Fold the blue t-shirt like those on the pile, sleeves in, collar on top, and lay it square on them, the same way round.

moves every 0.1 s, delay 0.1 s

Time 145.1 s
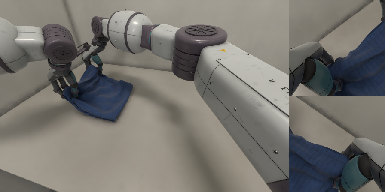C540 R433586402512599497404513526008t521545651i530573654m506575654e535530325 L420586352512599496594487469007t524453651i529425654m506426653e351515274 E500540

R507485499 L506483498
R506486499 L505484498
R505487499 L505487499
R504489499 L504490499
R502493499 L503494499
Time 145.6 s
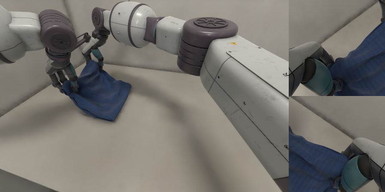C540 R436578402512599497404513526008t521545651i530573654m506575654e538526326 L423578351512599496594487469007t524453651i529425654m506426653e352512274 E500540

L501498500
hold
hold
hold
R504494498 L501493499500499500500
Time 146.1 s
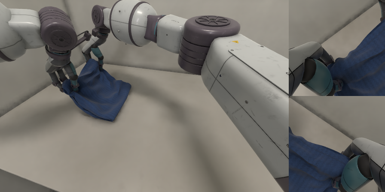C540 R436577402512599497404513526008t521545651i530573654m506575654e539525326 L423577351512599496594487469006t524453651i529425654m506426653e353511275 E500540

R507488497 L503487499
R509483497 L505483499e504490501
R508484497 L506484498
R507483497e508489499 L507484498
R508483498e508489499 L509484497
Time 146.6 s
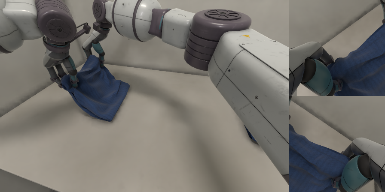C540 R439571400512599497404513526008t521545651i530573654m506575654e542522326 L425570351512599496595487470006t524453651i529426654m506426653e353508275 E500540

R510482499e508489499 L510482497e504494503
R511481498e509489499 L512481497e506489503
R513482497e510490499 L512482497499500499500e507489504
R514482496499499499500e511489498 L513480498e508488504
R515482497 L514481497e508489505
